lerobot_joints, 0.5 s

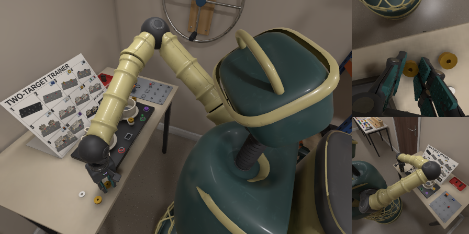R joints 119 11 72 125 -72 -65 -57, 442 147 24, 0 0 -100, 30 95 0, 24. Torso joints 421. Base. Camera 101 324 737, 31 -64 -70, -85 -51 9
{"j1.pos": 119.2, "j2.pos": 10.7, "j3.pos": 71.7, "j4.pos": 125.2, "j5.pos": -71.6, "j6.pos": -64.5, "j7.pos": -57.1, "grip.pos": 21, "t1.pos": 420.7, "forward.pos": 0.0, "left.pos": 0.0, "turn_left.pos": 0.0}

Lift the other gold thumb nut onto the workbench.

{"j1.pos": 119.2, "j2.pos": 10.7, "j3.pos": 71.6, "j4.pos": 125.2, "j5.pos": -71.7, "j6.pos": -64.5, "j7.pos": -57.2, "grip.pos": 32, "t1.pos": 420.5, "forward.pos": 0.1, "left.pos": 0.1, "turn_left.pos": 0.0}
